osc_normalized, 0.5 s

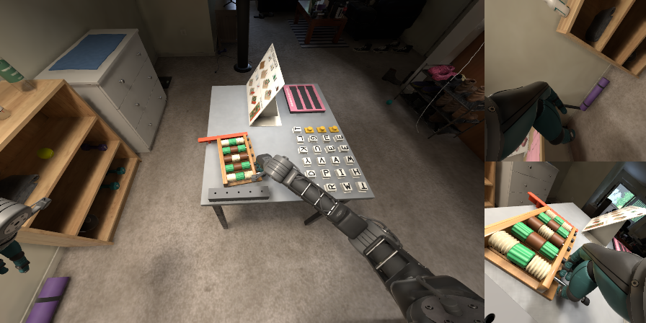R 536 -233 40, -1 -2 -100, 99 -15 0, 19, tips 15 30 125, 23 63 126, 6 63 125, -10 40 64. L 427 545 185, -47 16 -87, -28 -96 -2, 21, tips 15 -21 124, 15 -72 125, 7 -44 74, -10 -41 66. Base. Head -20 57. Camera 225 -24 694, 51 -19 -84, -35 -94 0

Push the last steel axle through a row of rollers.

[-0.031, -0.178, -0.015, 0.029, -0.011, -0.018, 0.50, 0.000, -0.019, 0.000, 0.000, 0.020, 0.000, 0.000, 0.021, 0.001, 0.000, 0.000, 0.000, 0.000, 0.000, 0.000, 0.000, 0.000, 0.000, 0.56, 0.000, 0.000, 0.000, 0.000, 0.000, 0.000, 0.000, 0.000, 0.000, 0.000, 0.000, 0.000, 0.000, 0.000, 0.000, 0.000, 0.000]
